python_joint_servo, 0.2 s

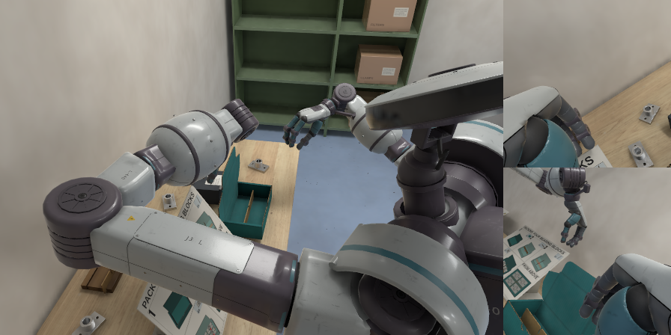R joints 30 46 16 93 111 -86 -60, 607 -445 225, 17 54 -83, 38 74 56, 25, tips 22 36 153, 30 80 154, 6 81 154. L joints 118 26 -96 114 60 -100 114, 665 -24 311, 3 -2 -100, -89 -46 -2, 28, tips 22 -33 153, 30 -82 155, 5 -82 155. Torso joints 501. Base. Camera 8 563 1018, 49 -62 -61, -79 -62 -1
right.servo_j([0.516, 0.797, 0.287, 1.623, 1.935, -1.507, -1.040])
right.gripper.move(0.025)
right.move_thumb(0.022, 0.036, 0.153)
right.move_index(0.030, 0.080, 0.154)
right.move_middle(0.006, 0.081, 0.154)
left.servo_j([2.057, 0.445, -1.676, 1.993, 1.047, -1.737, 1.996])
left.gripper.move(0.028)
left.move_thumb(0.022, -0.033, 0.153)
left.move_index(0.030, -0.082, 0.155)
left.move_middle(0.005, -0.082, 0.155)
torso.move(0.501)
base.move(0.000, 0.000, 0.000)

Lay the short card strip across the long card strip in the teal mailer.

right.servo_j([0.516, 0.797, 0.285, 1.622, 1.934, -1.507, -1.039])
right.gripper.move(0.028)
right.move_thumb(0.021, 0.034, 0.153)
right.move_index(0.030, 0.082, 0.155)
right.move_middle(0.006, 0.082, 0.155)
left.servo_j([2.082, 0.471, -1.702, 1.899, 1.065, -1.718, 1.853])
left.gripper.move(0.029)
